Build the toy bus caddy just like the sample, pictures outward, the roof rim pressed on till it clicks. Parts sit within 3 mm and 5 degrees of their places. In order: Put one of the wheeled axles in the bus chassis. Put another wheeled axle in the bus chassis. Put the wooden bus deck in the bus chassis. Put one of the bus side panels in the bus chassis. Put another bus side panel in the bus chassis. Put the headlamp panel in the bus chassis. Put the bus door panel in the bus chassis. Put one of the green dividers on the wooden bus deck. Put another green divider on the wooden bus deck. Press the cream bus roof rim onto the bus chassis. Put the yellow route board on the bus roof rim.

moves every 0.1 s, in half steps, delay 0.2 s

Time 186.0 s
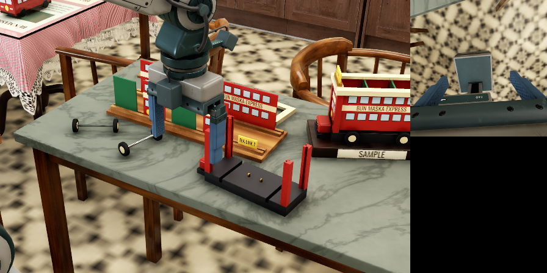C531 R492624447499600499576500435110e424534399

hold
B501500504
B505500513
B510500527
B515501541
R500500502 B519501553
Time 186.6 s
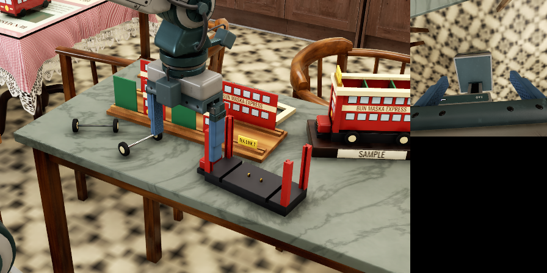C531 R491624452499600500578500438110e425534401

R498500502 B522501561
B525502568
B527502574
B528502577
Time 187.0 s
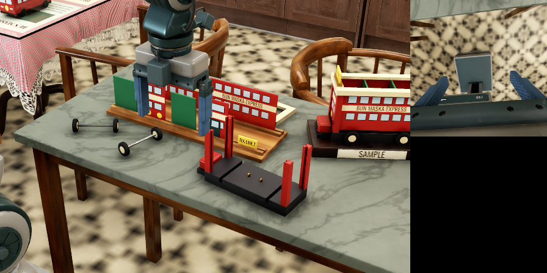C531 R483624472500600499588500452110e427534411

B529502576
B528502575
B526502571
B523502564
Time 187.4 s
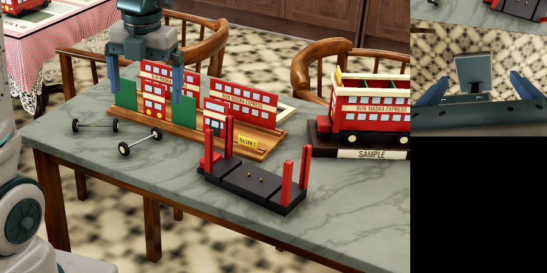C531 R468624497500600499596500473110e428534424

B521501555
B517501543
B512501532
B507501520
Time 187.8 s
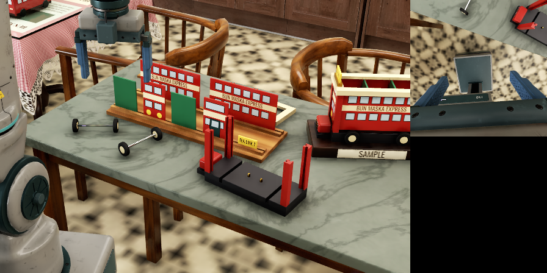C531 R454624512500600499599500490110e426534434

B504500506
R502500500 B509500490
B521500475
R504502502 B535499459
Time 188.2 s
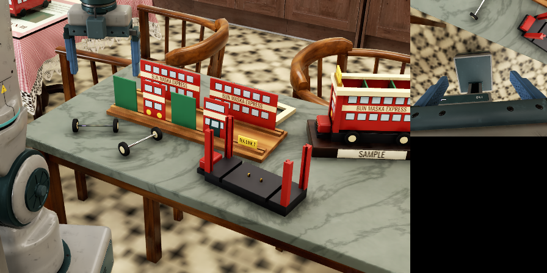C531 R451624516500600499600500493110e426534437

R504502504 B547498445
B555497435
B561496430
B564496427
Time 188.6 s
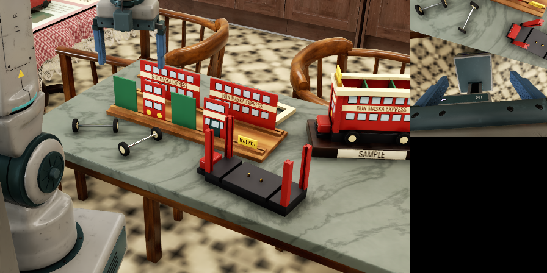C531 R468624529500600499598500479110e431534454

R502500500 B563496428
B559496433
B552496440
B542497453
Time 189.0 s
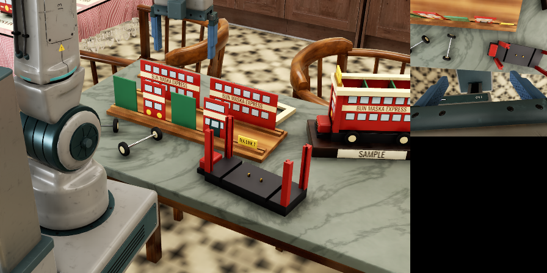C531 R495624543500600499591500459110e443534478

B530498468
B516499485
R496498500
hold
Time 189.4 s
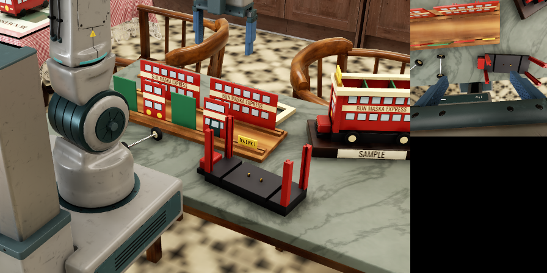C531 R510624548499600499586500449110e451534489

hold
hold
hold
hold
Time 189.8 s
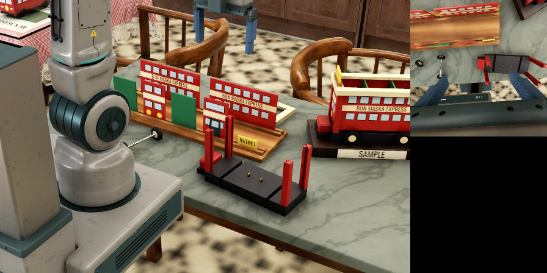C531 R509624549500600499586500450110e451534489

R498500502500500500460 B500500500
R482500507500500500460
R461500512498502500460
R433500520496504502476
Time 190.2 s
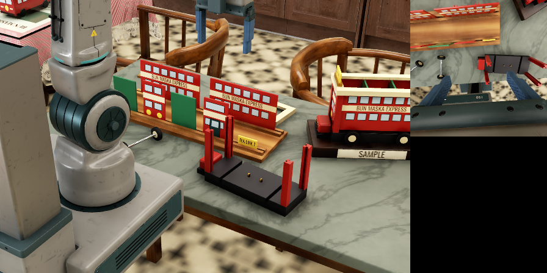C531 R508624549499600499586500450070e451534488

R412500529496506504500
R402500532494508504500
R400506530494510506500
R406526529494512506500
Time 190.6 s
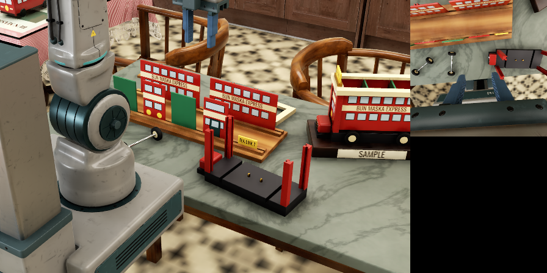C531 R490624554498600496584499446046e447533486

R414546527494512508500
R429568522492512508500
R445584517492510508500
R459596510494510508500
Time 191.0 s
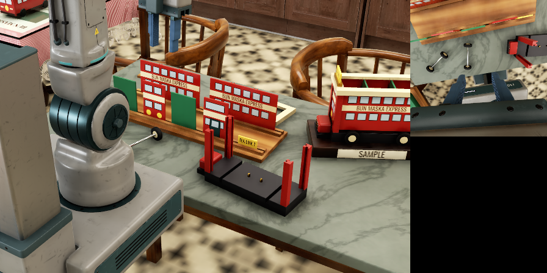C531 R472633560493599491579500439046e449534491

R469600508494512508500
R480602505494512506500
R486602505496510506500
R490600501496508506500
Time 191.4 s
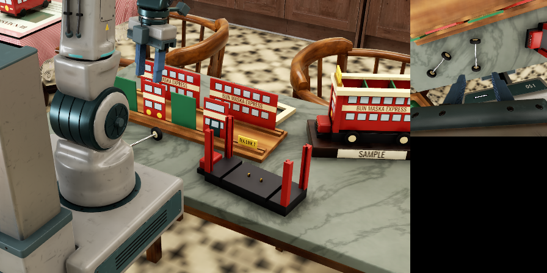C531 R465654561488598486574500433046e456536506

R494592500496508504500
R496572500
R498546500
R500520500502500500500
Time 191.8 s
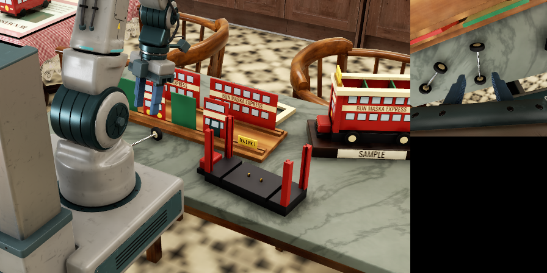C531 R463673562484597483570499429046e464543522

hold
hold
hold
R502500500
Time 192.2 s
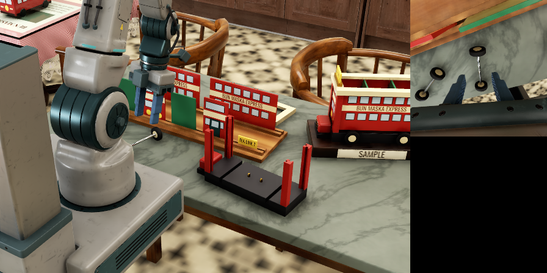C531 R463676562484597484570500429046e465544524

R510500507502500498500
R519502515506500492500
R525506523513500487500
R527514526517500483500
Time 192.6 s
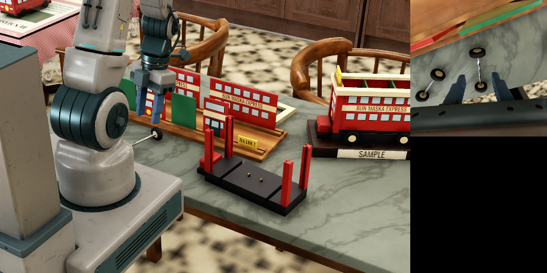C531 R466676563486598486570500429046e465544524

R523528519517500483500
R513542513515500485500
R506550506511500491500
R502552502
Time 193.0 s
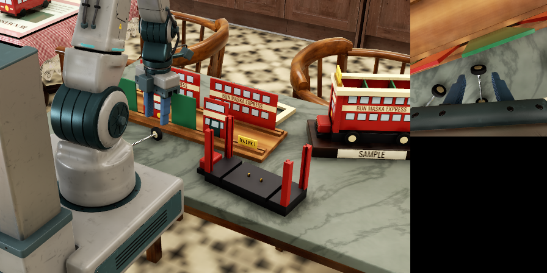C531 R470682567497600498570500429046e463545527

R502542500
R500526500500500500495
R500512500
hold
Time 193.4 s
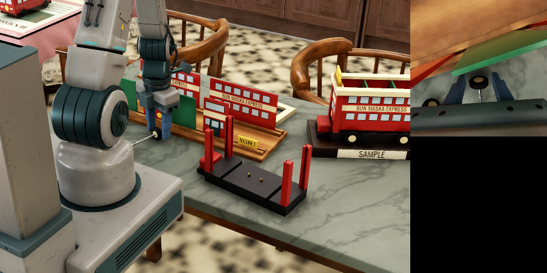C531 R470691568499600499570500429041e464550535

hold
R500498500500500500493
hold
R500500500500500500494
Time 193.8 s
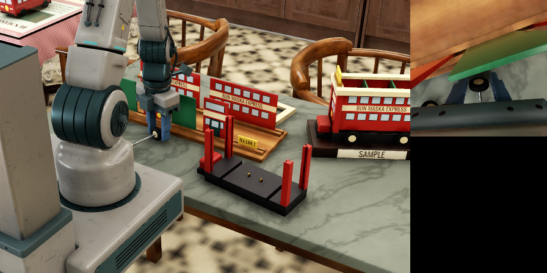C531 R470691568499600500570500429034e464550536

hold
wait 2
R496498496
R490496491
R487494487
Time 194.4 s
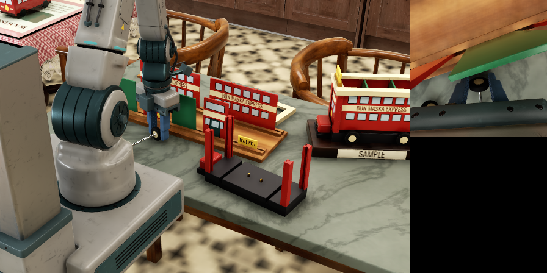C531 R470691568499600499570500429034e464550535

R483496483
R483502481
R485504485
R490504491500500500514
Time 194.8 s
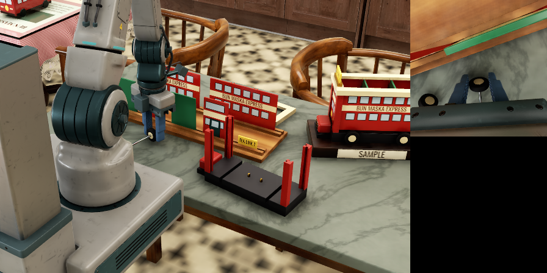C531 R467691564499600500570501429035e461549534

R496502498500500500513
R500502500
hold
hold
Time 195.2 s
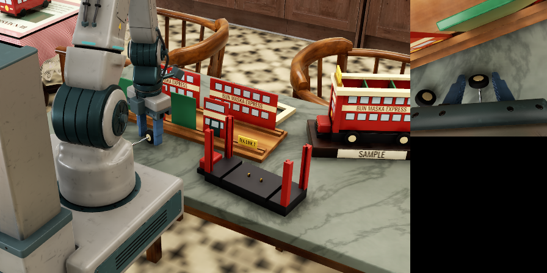C531 R466691563499600499570500429047e461549534

hold
R500500500498500502500
R500500500494502506500
R502500500487502513500
R502500502481502519500
R504498502481500519500
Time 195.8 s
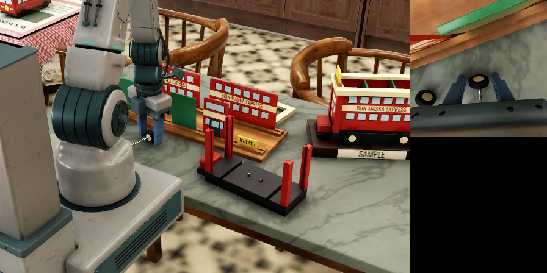C531 R466691563496600496570500428047e465550535

R502498502487500515500
R500500500491500510494
hold
hold
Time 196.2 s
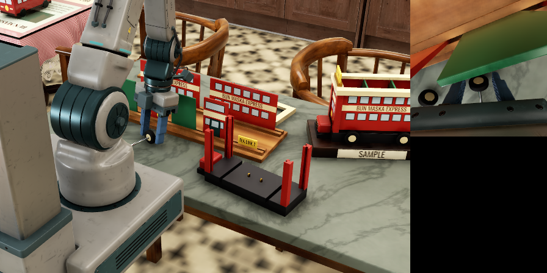C531 R466691564484598485569500428047e472553536

hold
R500500500500500500493
R500500500
R500500500500500500497
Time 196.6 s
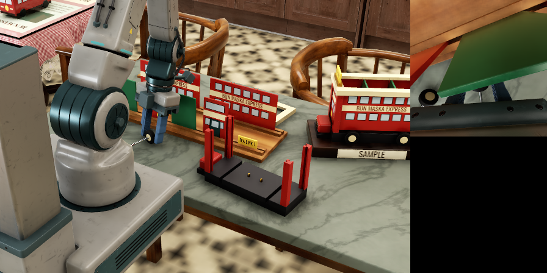C531 R466691563483597484570500428034e473553536

hold
R500500500502500500494
hold
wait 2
R500490500
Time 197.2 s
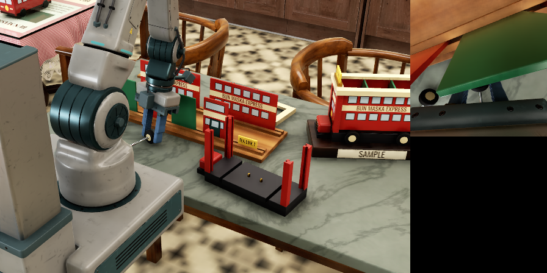C531 R466691564483597484570500428034e473553536

R500472500
R500446498
R502418498
R508402496498498500500
R519398491
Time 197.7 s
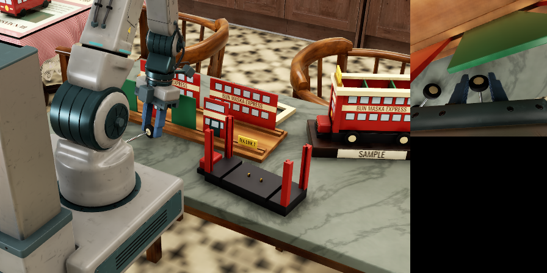C531 R466683563483597485570500428034e469547528

R533406484500496500500
R552416475500494500500
R566432466498494500500
R578448461498494500500
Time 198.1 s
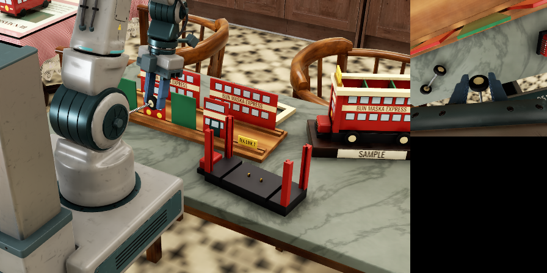C531 R471662561484598484571500430034e462539511

R587466457500494500500
R593482453500494500500
R595492454498494500500
R595498454498494500500
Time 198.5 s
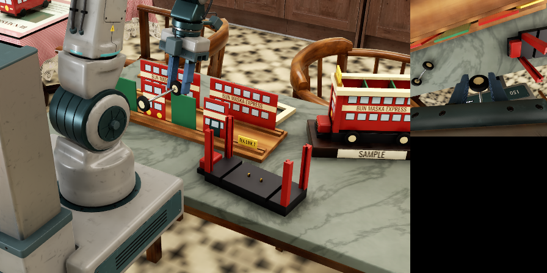C531 R488652553485597484574501433034e463537504

R593502453500494500500
R593504451500494500500
R587516455
R578532463500496498500
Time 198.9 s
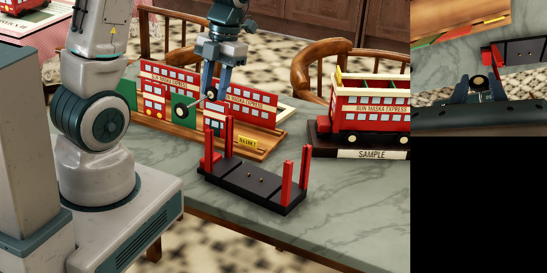C531 R508652543485597483577501437034e470538504

R556554473
R527574488
R506590496
R500596500
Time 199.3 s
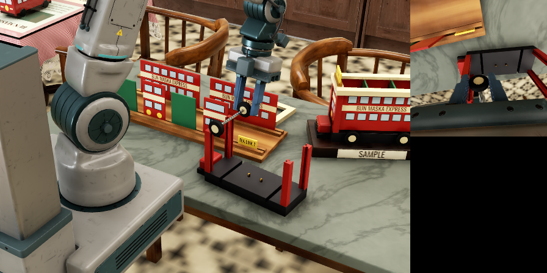C531 R523661536485597482579501438034e480543508

R500582500
R500558500
R498532500500500500500
hold
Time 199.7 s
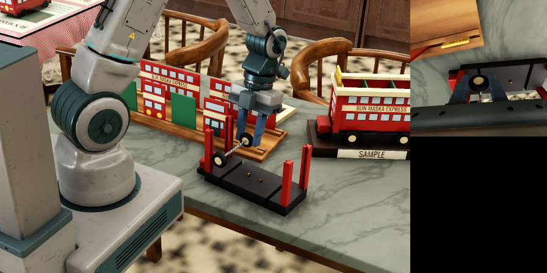C531 R523679535486597482579500438034e490550516

hold
hold
hold
R500508500
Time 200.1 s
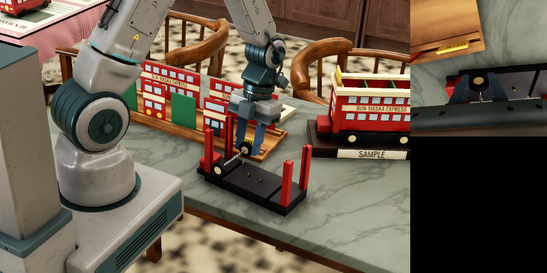C531 R523682535486597482579500439034e491550516

R500522500
R500532502
R500532502500498500500
R500526500
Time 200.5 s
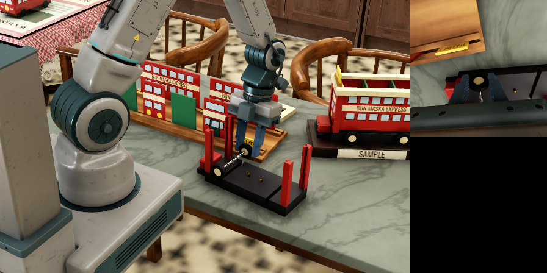C531 R523685536486597482579500438034e493553518

R500522500
R500516500
hold
hold
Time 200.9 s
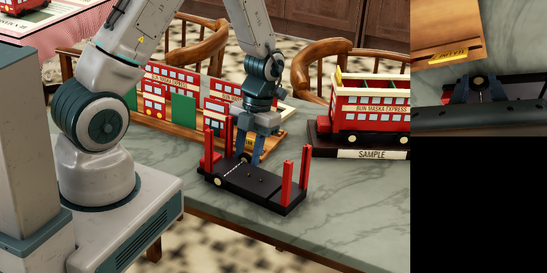C531 R523690536486597482579500439034e496555521

hold
R502500500500500500514
hold
hold
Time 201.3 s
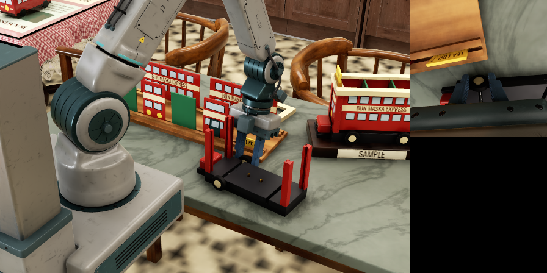C531 R523691536486597482579500439034e496556521

hold
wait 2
R498488500
R498468500
R500440500500500500508
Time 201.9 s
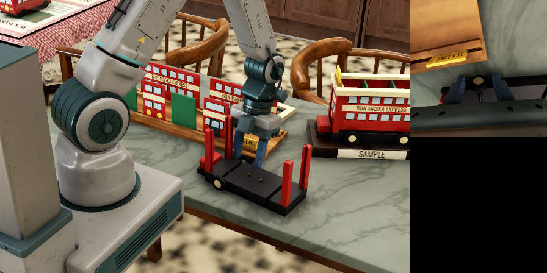C531 R523691536486597482579500439048e496555520

R500412500
R500392500
R498388500
R484398507498504500500
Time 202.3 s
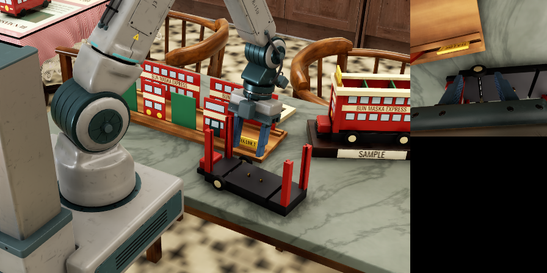C531 R523676536486597482579500439056e486546513

R459416520498510502500
R432438532500518502500
R411464541500522500500
R399482544500526500500
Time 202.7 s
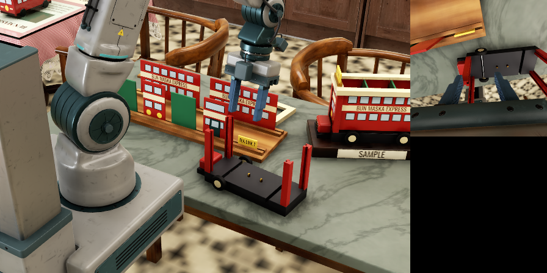C531 R517656538485597483576500435056e472539505

R397494548500528502500
R397500548500530502500
R397502548500530500500
R395500548500532500500
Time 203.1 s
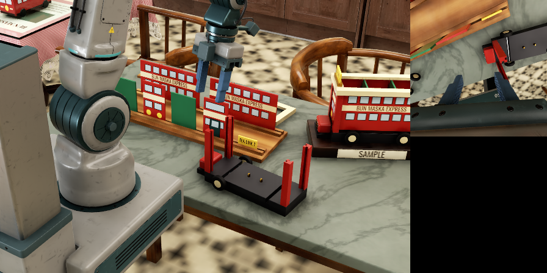C531 R496652548482597486562500422056e463537503

R397500548500532502500
R399502548500532502500
R397504550502532502500
R397510550502532500500
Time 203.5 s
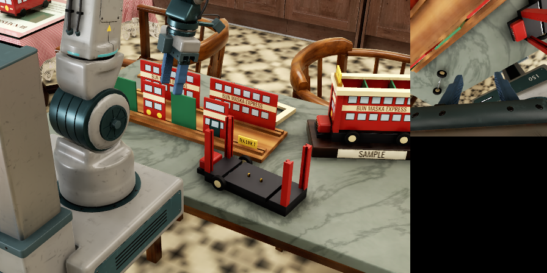C531 R474652558480597490542499409056e457536504

R399518548500532500500
R403530546500530502500
R409546545502528502500
R424564538502526500500
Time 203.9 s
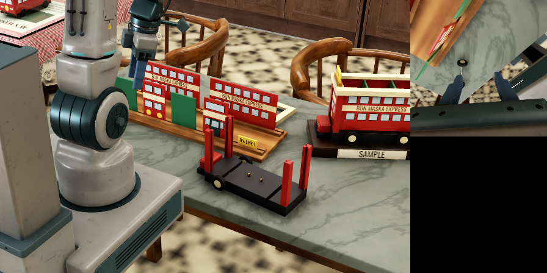C531 R452655567478597495520499402056e455537509

R442582529502522500500
R463580520502516500500
R483562509500510502500
R496538502
